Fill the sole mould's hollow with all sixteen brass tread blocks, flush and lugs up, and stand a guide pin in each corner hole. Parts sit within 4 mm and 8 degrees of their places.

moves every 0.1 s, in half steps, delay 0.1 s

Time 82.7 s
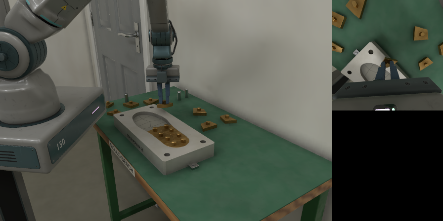C524 R495595483500600500598500481012e483469427

R465498491500584500500e467470529
R465500489500584502500
R463500489500584502500
R463498489498584500500
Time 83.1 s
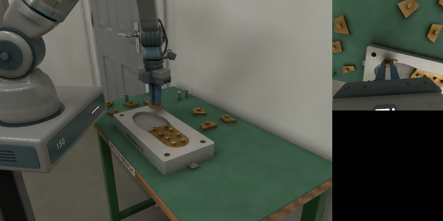C524 R488595481500600500570500429012e476463434

R465498489498582500500
R465498489500582500500
R463500487500584500500
R463500487500582500500
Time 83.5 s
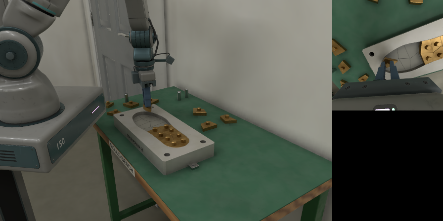C524 R480595479500600500518500402012e468457441

R467500489500576500500
R471500489500566500500
R479502492500548500500
R486508495500532500500
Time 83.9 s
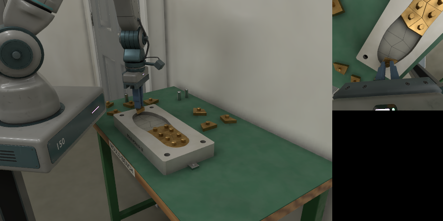C524 R474595476500600500464500407012e460454447

R494512497500516500500
R496514498
R498510500
R500506500500500500500
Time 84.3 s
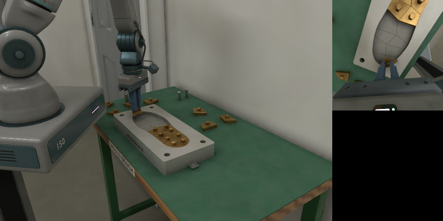C524 R472597476500600500451500413012e458455451

hold
hold
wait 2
R500502500
R500506500
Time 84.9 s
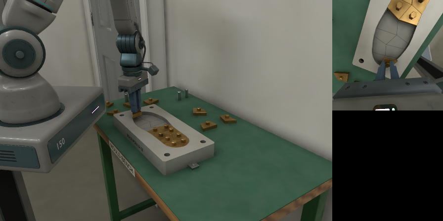C524 R472598476500600500451500413012e459455452

R500510500
R500512500
R498512500
R496510500
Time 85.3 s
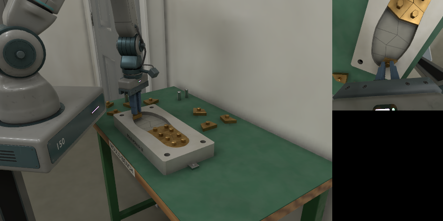C524 R472600476500600500451500413012e460457454

R496508500
R498506500
R498504500
R498502500
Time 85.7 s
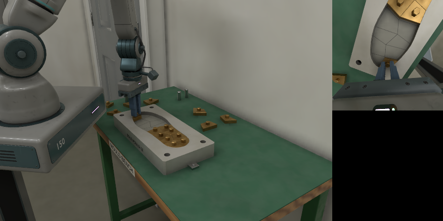C524 R471602476501600500451500413012e460458456

R498502500
hold
hold
R500500500
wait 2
